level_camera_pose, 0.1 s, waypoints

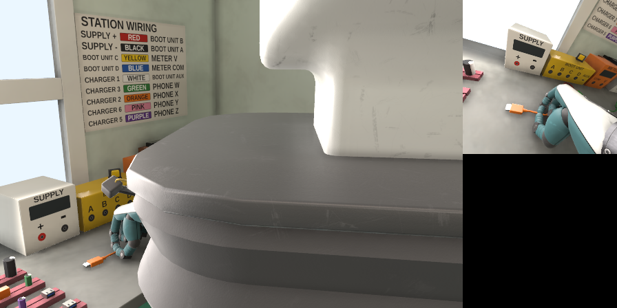R -221 366 689, -29 95 -8, -56 -10 82, 0, tips 19 38 105, 20 49 107, 7 45 64, -10 42 57, -22 41 52. Base. Camera 361, 0 23 97, 100 0 0
R445591422471595492444490582000t500500500i500500500m500500500r500500500l500500500 B500500500

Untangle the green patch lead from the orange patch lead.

R445592422471595492444490582010t498490502i497516501m500499508r500498507l501498506
